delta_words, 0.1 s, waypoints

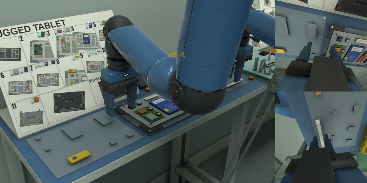R 345 449 1006, 1 100 0, -63 1 77, 24. L -46 434 759, 0 100 0, 78 0 63, 64. Base. Camera 487, 0 45 89, 100 0 0

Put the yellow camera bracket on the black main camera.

R away 1 tipaway 0 L left 40 near 80 tipaway 0 B500500500
